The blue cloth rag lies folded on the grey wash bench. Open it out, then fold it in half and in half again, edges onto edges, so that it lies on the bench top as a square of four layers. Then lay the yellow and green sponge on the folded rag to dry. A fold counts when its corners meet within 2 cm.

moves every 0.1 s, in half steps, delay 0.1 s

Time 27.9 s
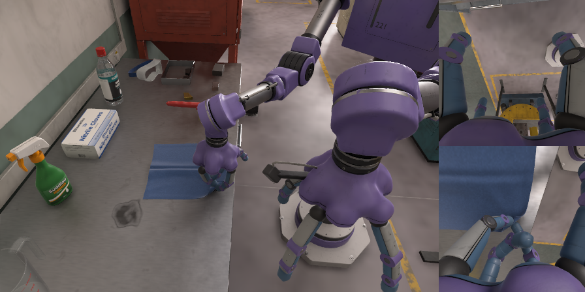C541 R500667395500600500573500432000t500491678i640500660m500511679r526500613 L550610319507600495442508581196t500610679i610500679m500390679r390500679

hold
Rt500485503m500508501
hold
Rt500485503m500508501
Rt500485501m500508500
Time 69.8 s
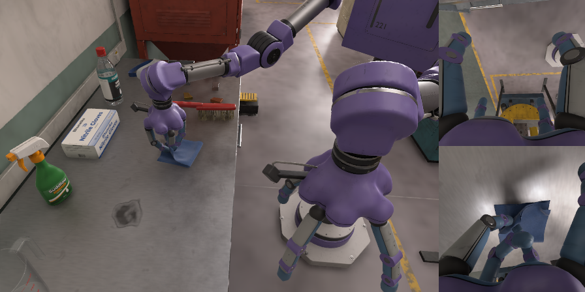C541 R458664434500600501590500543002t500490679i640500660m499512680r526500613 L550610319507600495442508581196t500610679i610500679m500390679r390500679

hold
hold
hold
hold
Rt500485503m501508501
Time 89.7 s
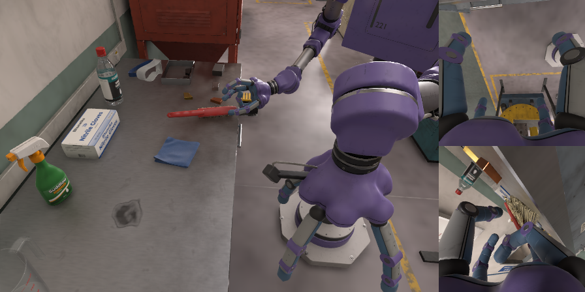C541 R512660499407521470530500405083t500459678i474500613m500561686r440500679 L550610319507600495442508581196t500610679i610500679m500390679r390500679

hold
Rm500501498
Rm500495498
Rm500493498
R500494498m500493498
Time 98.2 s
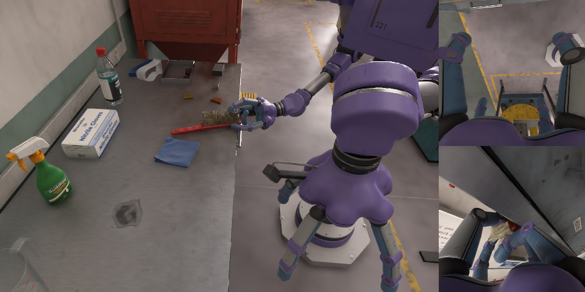C541 R516669480404512473527500404032t500478678i474500613m500529680r446498679 L550610319507600495442508581196t500610679i610500679m500390679r390500679

R498486500
R496480498t500495502r501503500
R496478498t500491504m497489495r496504501
R494474496m500496498r489503503
R492472496t500499501m501501501r495500501
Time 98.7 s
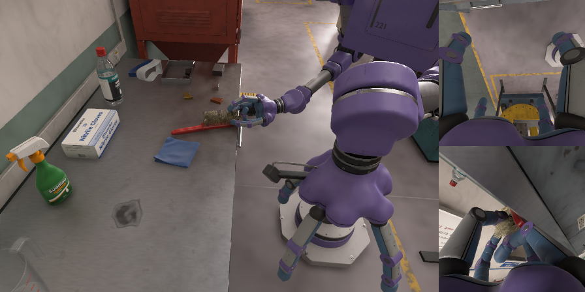C541 R515665480404513473527500404029t500473680i474500613m499521677r449502679 L550610319507600495442508581196t500610679i610500679m500390679r390500679

R494480498t500503499m502506503r499498500
R496490500r502498499
Rt500502499m500502501
hold
Rm500499499
R500502500i499500500
R504510502
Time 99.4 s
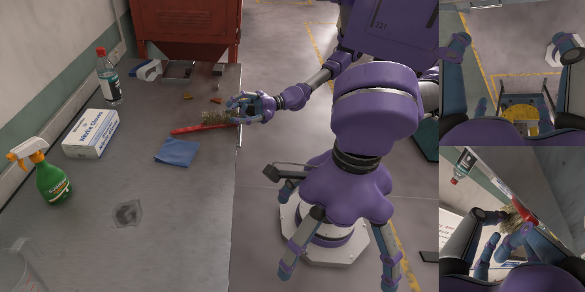C541 R514661480404512474527500404031t500475679i474500613m500525679r447500679 L550610319507600495442508581196t500610679i610500679m500390679r390500679

R506518502
R508522502
R508522502i501500500
R506520502
R502516502
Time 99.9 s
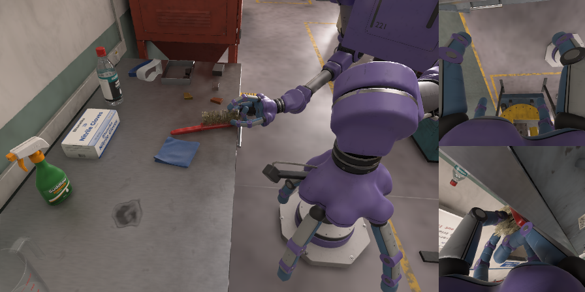C541 R516665480404512474527500404030t500475679i474500613m500525679r447500679 L550610319507600495442508581196t500610679i610500679m500390679r390500679

R500512500
R502512500
Rm504500501
Rm508501501
R500504500m512501501
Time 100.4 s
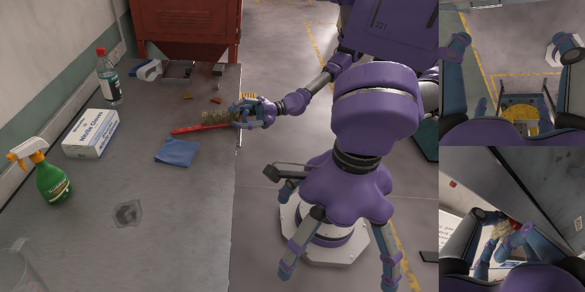C541 R516668480404512474527500404030t500475679i474500613m497525679r447500679 L550610319507600495442508581196t500610679i610500679m500390679r390500679

Rm513501501
Rm513501500
Rt500508500m511492499
Rm512492499
Rt500509499m513492499
Rt500513496m513492499
Rt500517493m513490497
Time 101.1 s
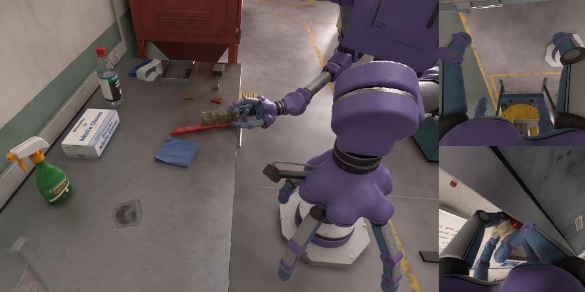C541 R516668480404512473527499404027t500478681i474500613m498524682r447500679 L550610319507600495442508581196t500610679i610500679m500390679r390500679

R498508500t500520490m513486494
Rt500522487
Rt500521485
hold
hold
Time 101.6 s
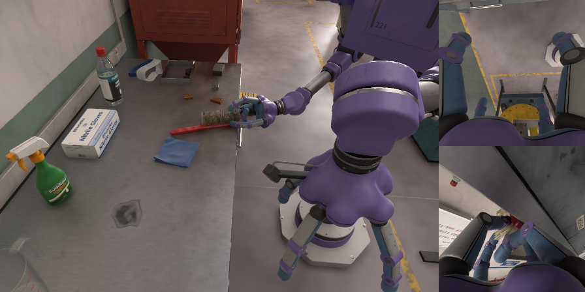C541 R516667480404511473527500404015t500489676i474500613m501523682r447500679 L550610319507600495442508581196t500610679i610500679m500390679r390500679

hold
Rt500491505r503500500
Rt500485508
Rt500481509
Rt500480509
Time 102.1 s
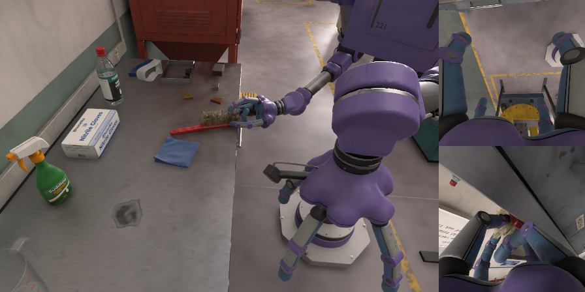C541 R516667480404511473527499404018t500482679i474500613m501520681r449500679 L550610319507600495442508581196t500610679i610500679m500390679r390500679

Rt500486506m512490495
Rt500505498m513490495
Rt500514494
Rt500514494
Rt500513493
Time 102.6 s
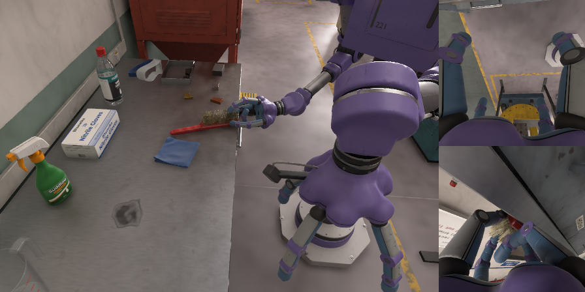C541 R516667480404511473527499404024t500474683i474500613m499518681r450500679 L550610319507600495442508581196t500610679i610500679m500390679r390500679

Rt500520489
Rt500525485
Rt500528482
Rt500524485m512490495
R504512500t500521488
R504508500
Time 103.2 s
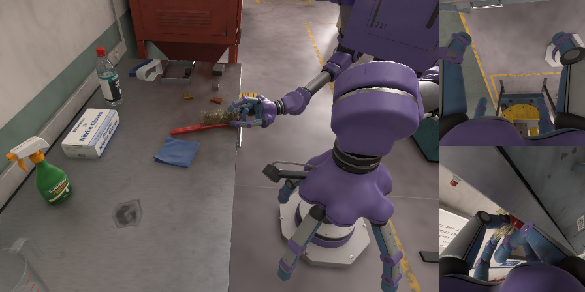C541 R516667480404511473527500404014t500486676i474500613m501520681r450500679 L550610319507600495442508581196t500610679i610500679m500390679r390500679

R504502500
R502496500
R502490500
R502482500
R502476502
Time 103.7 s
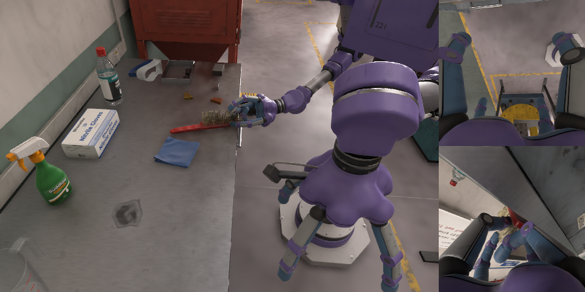C541 R516665480404512473527499404012t500492675i474500613m508524683r450500679 L550610319507600495442508581196t500610679i610500679m500390679r390500679

R500472502t500484507
R498478500t500473511m501485493
R500488500t500471512m504486494
Rt500475508m506493496
R500500500t500496501
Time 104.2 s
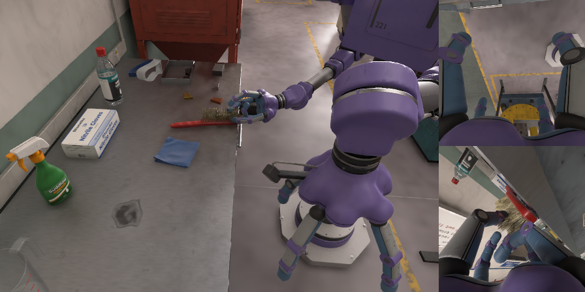C541 R516660480404513474527500404022t500471683i474500613m517512677r450500679 L550610319507600495442508581196t500610679i610500679m500390679r390500679

Rt500513496
Rt500520494
Rt500515495
R506500506t500514494
R517500515500496500500t500517491
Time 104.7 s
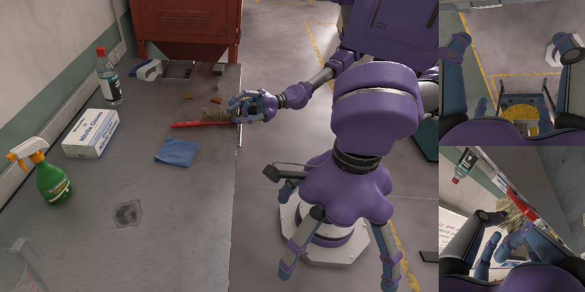C541 R516660480404512474527500404015t500477682i474500613m522511676r450500679 L550610319507600495442508581196t500610679i610500679m500390679r390500679

R523500525t500518489
R526500529500496500500t500517489
R528500528500496502500t500512491
R528500528500494502500t500507496m497492497
R528502528500494502500
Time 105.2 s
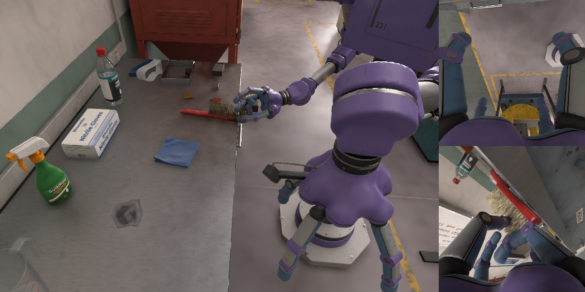C541 R522660486405513470530500405007t500491674i474500613m526517678r450500679 L550610319507600495442508581196t500610679i610500679m500390679r390500679

R526500527500496500500
R528500526500496500500
R528500526500496502500
R526502527500494502500
R523500525
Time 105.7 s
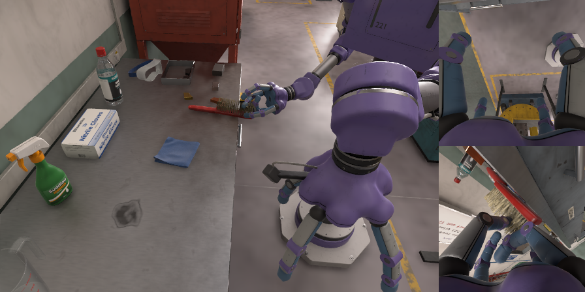C541 R530660493407512466534499406007t500490675i474500613m526517678r450500679 L550610319507600495442508581196t500610679i610500679m500390679r390500679

R517500519500498500500
hold
hold
hold
hold
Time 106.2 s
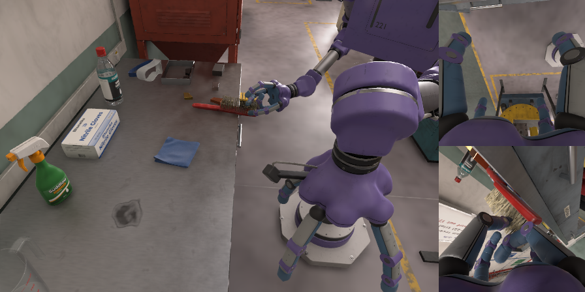C541 R533660496408512464537499407007t500491674i474500613m527517678r450500679 L550610319507600495442508581196t500610679i610500679m500390679r390500679

R497500510500496500500
R495502522500492500500
R494502528500492502500
R494502526500492502500
R493500524502492500500
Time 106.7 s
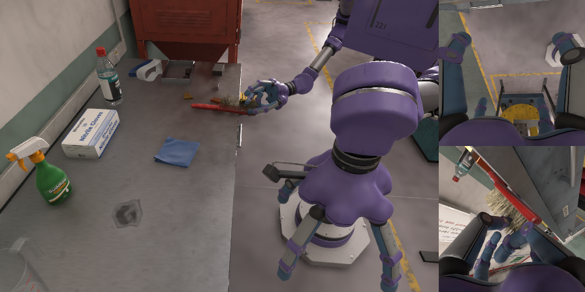C541 R533660500409512459541499409007t500491674i474500613m527517678r450500679 L550610319507600495442508581196t500610679i610500679m500390679r390500679

R494500526502492500500
R495502524500494500500
R495502520500496500500
R497502514500498502500
R498500506
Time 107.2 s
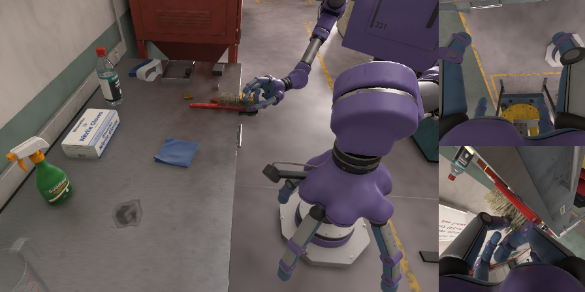C541 R531661506413513453548499412007t500491674i474500613m526517678r450500679 L550610319507600495442508581196t500610679i610500679m500390679r390500679

hold
hold
hold
Rt500489499m500499500
Rm500499500
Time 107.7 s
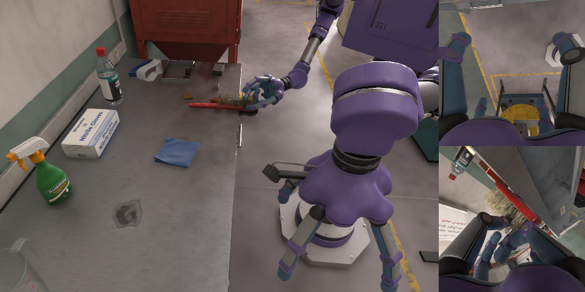C541 R531661506413512452548500412007t500491675i474500613m526517678r450500679 L550610319507600495442508581196t500610679i610500679m500390679r390500679

Rt500488499m500501500
Rt500487499m500501500
Rt500486499
Rt500493502
Rt500500504
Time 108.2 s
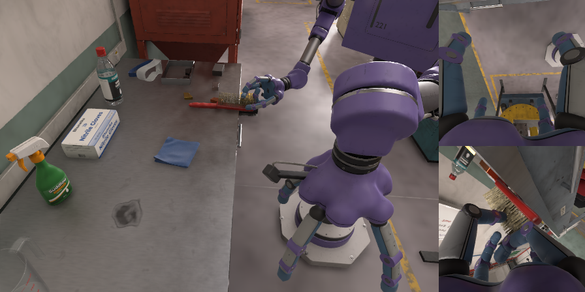C541 R531661507413512453548500412027t500471673i474500613m526517678r450500679 L550610319507600495442508581196t500610679i610500679m500390679r390500679

Rt500502505
Rt500500503
hold
hold
Rt500484501m487508503r486500500
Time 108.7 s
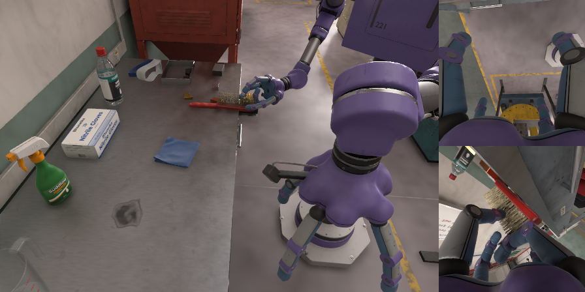C541 R531661506413512453548500412029t500469678i474500613m526517678r450500679 L550610319507600495442508581196t500610679i610500679m500390679r390500679

Rt500482501r483500502
Rt500482500m487508502r483500501
Rt500489500m487508501r484500500
Rm487508501r486500499
Rm491508500
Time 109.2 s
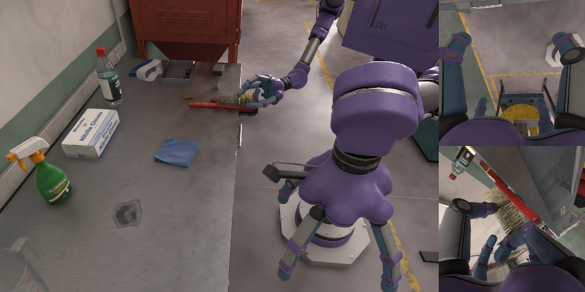C541 R531661506413512453548500412059t500448679i474500613m509526681r431500680 L550610319507600495442508581196t500610679i610500679m500390679r390500679

Rm496508499
Rm499508499
Rm500508499
Rm500508499
Rm500508498
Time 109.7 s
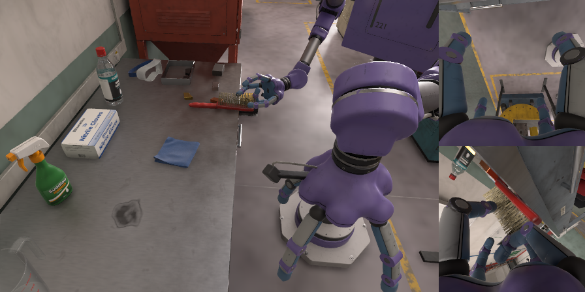C541 R531661506413512453548500412073t500445679i474500613m500538680r421500679 L550610319507600495442508581196t500610679i610500679m500390679r390500679

Rm500509499
Rm500507500
R510502499500504500500
R528502498500508502500m500502500
R542506498498512504500
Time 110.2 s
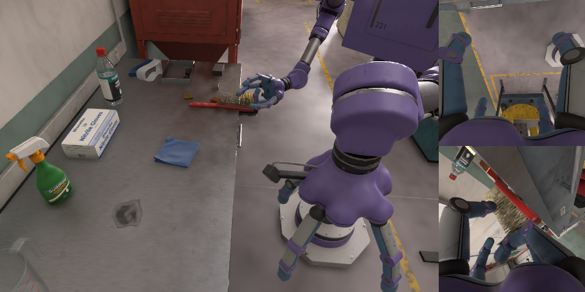C541 R532661507412512454547500412084t500445679i474500613m500549679r421500679 L550610319507600495442508581196t500610679i610500679m500390679r390500679

R548512499496516504500
R546520503496516504500r499500500
R542528506496516508500
R534536506496514508500
R528534504496510508500
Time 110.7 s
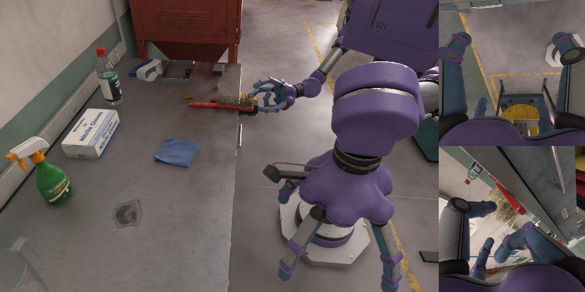C541 R543665507406506467533500406085t500445679i474500613m500549679r421500679 L550610319507600495442508581196t500610679i610500679m500390679r390500679

R518526503498506506500
R508514502
hold
hold
Rt500510500i501500509m500495500
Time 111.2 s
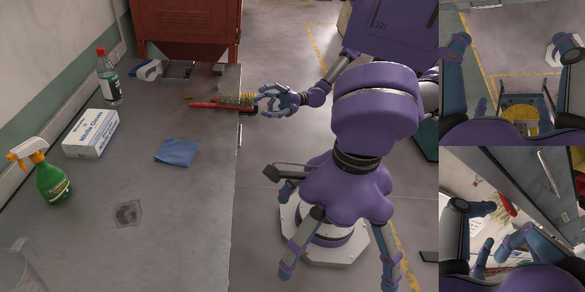C541 R547670508404502472528500404085t500445679i474500613m500549679r420500679 L550610319507600495442508581196t500610679i610500679m500390679r390500679

Ri506500515
Ri506500515
Ri507500515
Ri508500515
Ri509500514
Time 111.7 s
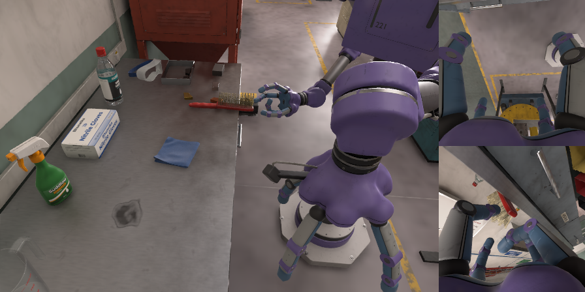C541 R547670508404502472528500404070t500455679i480500630m500545679r420500679 L550610319507600495442508581196t500610679i610500679m500390679r390500679

Ri510500514
Ri511500513
Ri512500513
Ri513500512
Ri513500512
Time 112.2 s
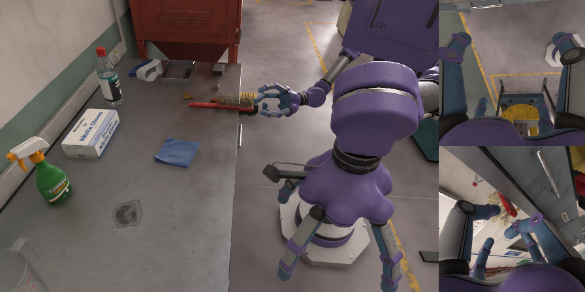C541 R547670508404502472528500404070t500455679i495500652m500545679r420500679 L550610319507600495442508581196t500610679i610500679m500390679r390500679

Ri514500511
Ri515500510
Rt500505500i505500506m500495500r507500500
Ri516500509
Ri517500508
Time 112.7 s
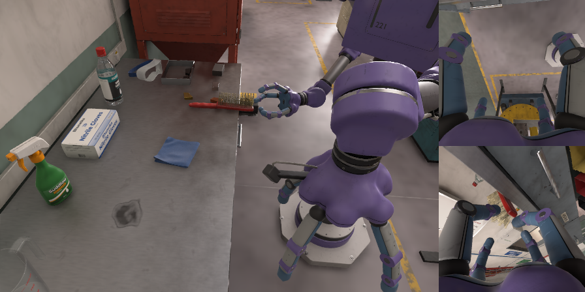C541 R547670508404502472528500404068t500456679i515500669m500544679r422500679 L550610319507600495442508581196t500610679i610500679m500390679r390500679

Ri517500508
Ri510500505
hold
hold
Ri501500500
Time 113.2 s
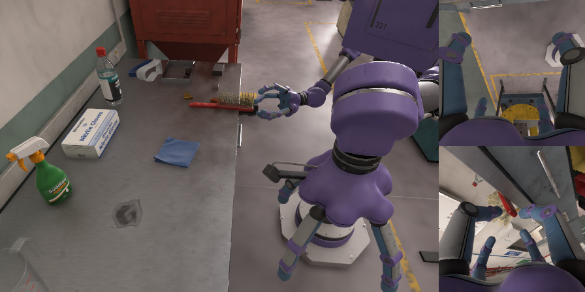C541 R547670508404502472528500404060t500460679i534500679m500540679r427500679 L550610319507600495442508581196t500610679i610500679m500390679r390500679

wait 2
R486502499500508500500
R470506498500514500500
R462506496500518500500
R462506498500518500500
R464504498500518500500
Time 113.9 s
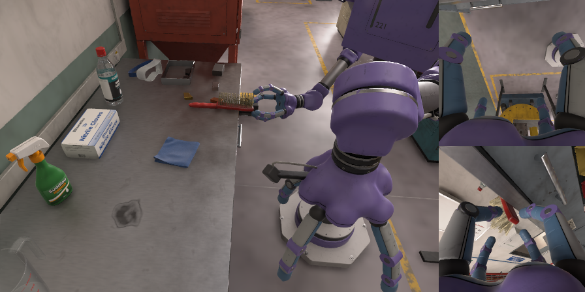C541 R541671508402502482518500402060t500460679i534500679m500540679r427500679 L550610319507600495442508581196t500610679i610500679m500390679r390500679

R466502496500520500500
R468502496500520498500
R474502496500516498500
R484502499500510500500
hold
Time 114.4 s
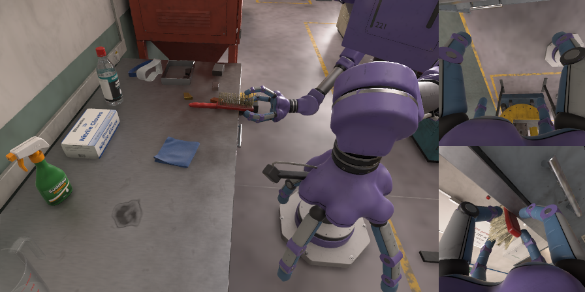C541 R533671508400502497503500400060t500460679i535500679m500540679r427500679 L550610319507600495442508581196t500610679i610500679m500390679r390500679

R500500500
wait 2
Rt500504501i497500500m500497500r508500499
hold
Rt500504501i497500500m500497500r507500499
Rt500504501i497500500m500497500r506500500
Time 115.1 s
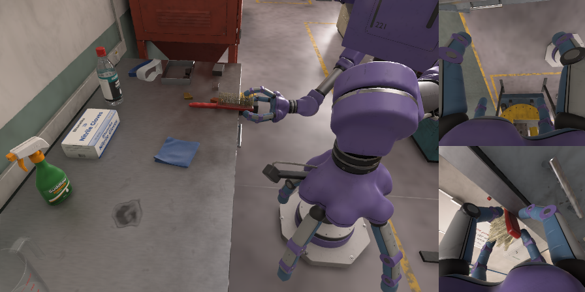C541 R532672508400502498502500400055t500463680i533500679m500538679r433500678 L550610319507600495442508581196t500610679i610500679m500390679r390500679

Rt500504501i497500500m500497500
Rt500505501i497500501m500497501r505500501
Rt500506499i497500500m500497500
Rt500508498i497500500m500497500
Rt500508498i497500500m500497500r502499500
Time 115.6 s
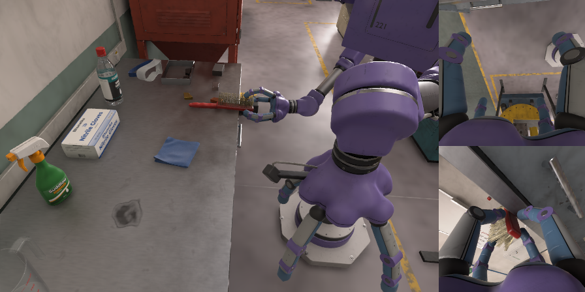C541 R532671508400502498502500400044t500470681i529500680m500534679r439500679 L550610319507600495442508581196t500610679i610500679m500390679r390500679

Ri497500500m500497500r503499499
Rt500503499i497500500m500497500r504499499
Rt500504499i497500500m500497500
Rt500504499i497500500m500497500r504500499
Rt500506500i496500500m500497500r503501501
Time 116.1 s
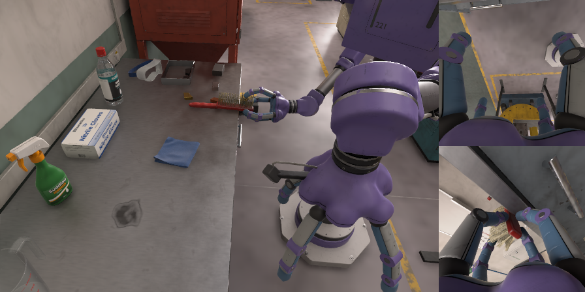C541 R532671508400501498502500400034t500477679i524500679m500530680r440499679 L550610319507600495442508581196t500610679i610500679m500390679r390500679

Ri496500499
Rt500507499m501497500
Rt500507497m501497500
Rt500506496
Rt500502497m501495499r502500500
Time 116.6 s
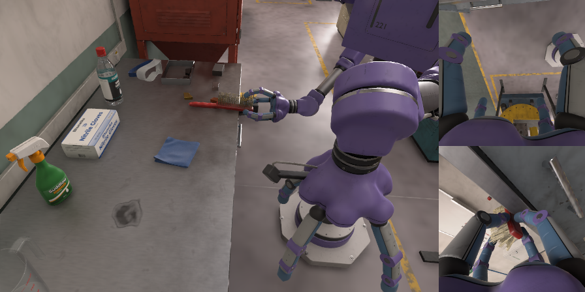C541 R532671508400502498502500400033t500481680i520500679m500533682r440500680 L550610319507600495442508581196t500610679i610500679m500390679r390500679

Rt500498498r502500501
hold
Rt500500501
Rt500503500m501497499r503500500
Rt500505499r504500500
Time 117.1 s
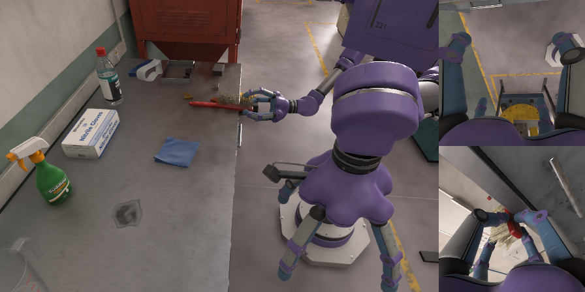C541 R532671508400501498502500400034t500479679i520500679m500532682r440500681 L550610319507600495442508581196t500610679i610500679m500390679r390500679

Rt500506499m501497500
hold
Rt500500499i495500500m500491496r506500497
Rt500499499
Ri495500500r505500498
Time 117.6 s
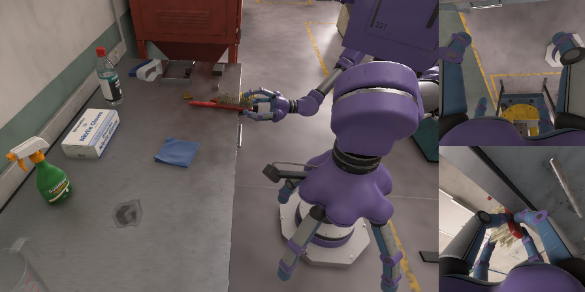C541 R532671508400501498502500400032t500481680i519500679m500533683r441500681 L550610319507600495442508581196t500610679i610500679m500390679r390500679

Rt500506497i496500497m500488495r509500498
Rt500511495i490501493m500483493r516500496
Rt500516492i484501489m500477489r523500494
Ri483500490m500476489r523500494
Rt500514493m500475488
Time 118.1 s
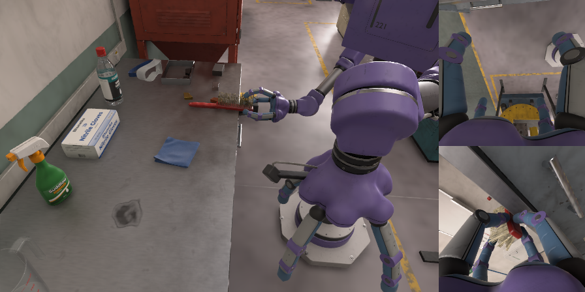C541 R532671508400502498502500400030t500481679i517500678m500530681r441499679 L550610319507600495442508581196t500610679i610500679m500390679r390500679

Rr523502494
hold
hold
R498490500500498500500
R496480500i484498490r522503494
R494472500500496500500t500512494i486498492m498478490r518503496
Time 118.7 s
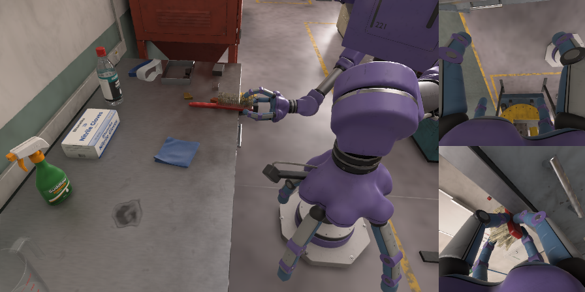C541 R532671508400502497503500400030t500481679i517500678m501530681r443498679 L550610319507600495442508581196t500610679i610500679m500390679r390500679

R492472500500496500500t500513494i484499491m496476489r520503495
R492472500t500514493i483499490m495475488
R494474500500498502500r521501495
R498484500
hold
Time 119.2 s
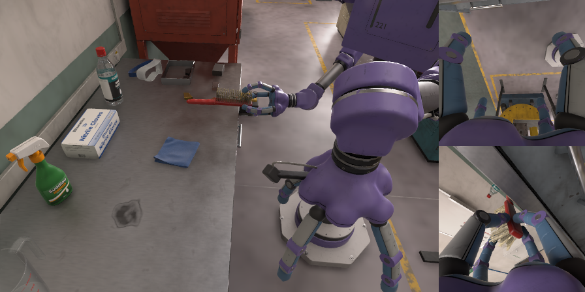C541 R531664508400502495505500400030t500481679i517499678m502530681r443500679 L550610319507600495442508581196t500610679i610500679m500390679r390500679

R500498500
hold
Rm494475489
R492492494500496502500
R479480483500490500500
R464464468502484498500
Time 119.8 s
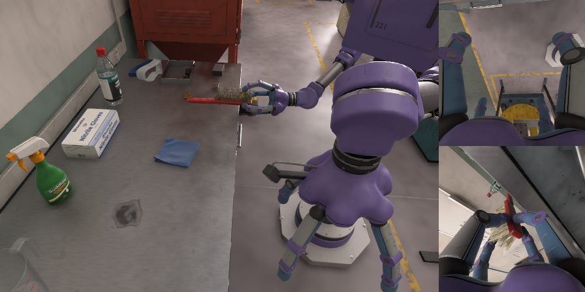C541 R530663508400502494506500400030t500481679i517500678m502530682r443499680 L550610319507600495442508581196t500610679i610500679m500390679r390500679

R451450457502480496500
R443444447502478496500
R442444439502478496500
R446446433502480496500
R450450427500480496500m493475488r521502494
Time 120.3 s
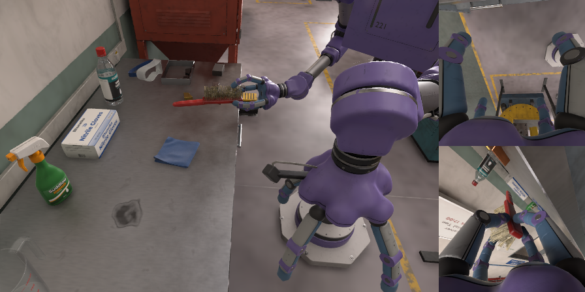C541 R517651496403506476524501403030t500481679i517499678m501530682r443499680 L550610319507600495442508581196t500610679i610500679m500390679r390500679

R453456423500480496500
R457462416502478496500
R463468412504478496500
R467474408504476494500
R470478402504478494500
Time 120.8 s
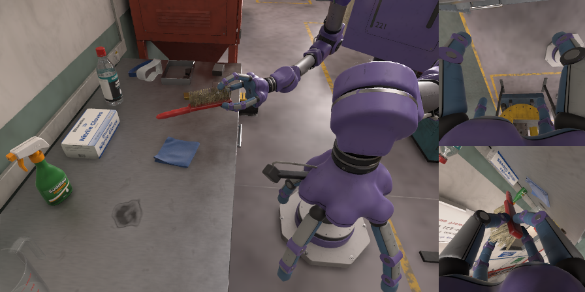C541 R505641474410511459542500409030t500481679i517500678m501530682r443499680 L550610319507600495442508581196t500610679i610500679m500390679r390500679

R472480397504480496500i483497489r521503494
R476484395504482496500
R476484395504482496500
R476486395504482496500
R476486393502482496500
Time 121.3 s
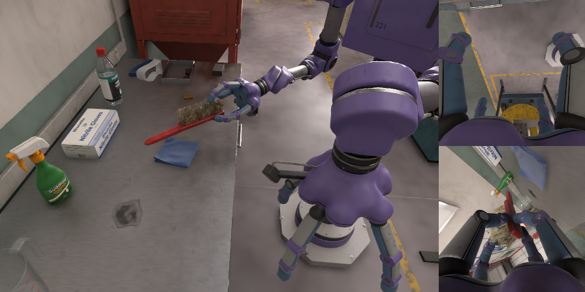C541 R497636447419517445556501417030t500481679i517499678m501530682r443499680 L550610319507600495442508581196t500610679i610500679m500390679r390500679

R476486393502482494500
R476486393504482494500
R478488393504482496500
R480492393504484496500
R480494393502486494500t501514492i483497490m493476488r521502494
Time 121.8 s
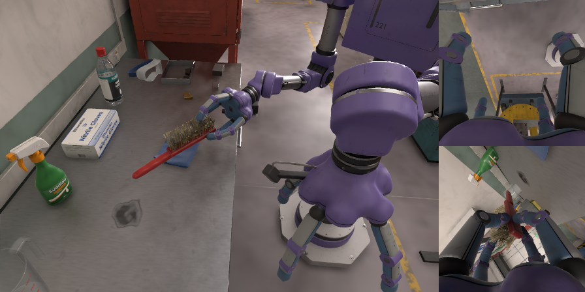C541 R491632418429522433569501427030t500481679i517499678m501530682r443499680 L550610319507600495442508581196t500610679i610500679m500390679r390500679

R482494391502488494500
R482496391504490496500
R484498391504490496500
R486498391504490494500
R489500415502492496500
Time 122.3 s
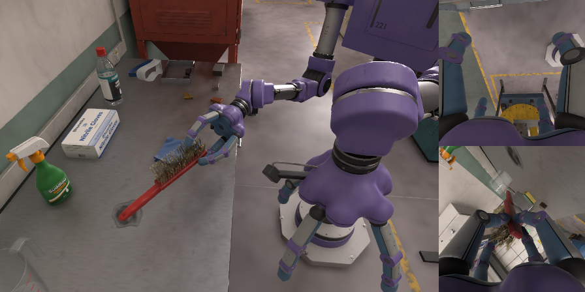C541 R485631390437527427576500435030t500481679i517499678m501530682r442499680 L550610319507600495442508581196t500610679i610500679m500390679r390500679

R495500456
hold
hold
R502502500
hold
